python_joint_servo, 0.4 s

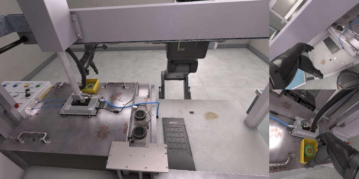R joints 113 93 -91 89 -105 73 -159, 420 -625 1038, 1 0 -100, 90 -43 0, 71, tips 15 -12 123, 15 106 123, 6 43 77, -10 40 66, -21 39 60. L joints 135 11 -64 100 99 -115 92, 301 -24 1278, 0 0 -100, -100 0 0, 96, tips 15 12 123, 21 -106 124, 4 -106 125, -13 -107 122, -28 -104 102. Torso joints 261. Camera 1096 -268 1488, -78 -11 -62, -9 99 -6
right.servo_j([1.965, 1.623, -1.580, 1.557, -1.826, 1.278, -2.771])
right.gripper.move(0.071)
right.move_thumb(0.015, -0.012, 0.123)
right.move_index(0.015, 0.106, 0.123)
right.move_middle(0.006, 0.043, 0.077)
right.move_ring(-0.010, 0.040, 0.066)
right.move_little(-0.021, 0.039, 0.060)
left.servo_j([2.360, 0.189, -1.120, 1.737, 1.736, -2.013, 1.603])
left.gripper.move(0.096)
left.move_thumb(0.015, 0.012, 0.123)
left.move_index(0.021, -0.106, 0.124)
left.move_middle(0.004, -0.106, 0.125)
left.move_ring(-0.013, -0.107, 0.122)
left.move_little(-0.028, -0.104, 0.102)
torso.move(0.261)

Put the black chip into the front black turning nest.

right.servo_j([1.961, 1.625, -1.571, 1.612, -1.834, 1.303, -2.729])
right.gripper.move(0.051)
right.move_thumb(0.015, 0.003, 0.124)
right.move_index(0.015, 0.090, 0.123)
right.move_middle(0.006, 0.044, 0.074)
right.move_ring(-0.010, 0.040, 0.065)
